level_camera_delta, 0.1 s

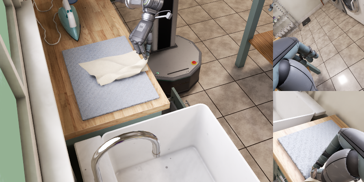R 19 908 1062, 13 98 -11, -67 0 -74, 0, tips 17 47 149, 19 63 150, 8 54 75, -12 51 67, -26 50 61. L 705 873 1314, 0 100 0, -34 0 94, 114, tips 18 13 147, 25 -124 148, 5 -124 149, -15 -125 145, -33 -123 122. Camera 1879, -2 73 68, 100 3 0

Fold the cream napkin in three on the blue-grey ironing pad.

R500500500500500500501t501511496i502488496m500499500r500500500l501499501 L500500500
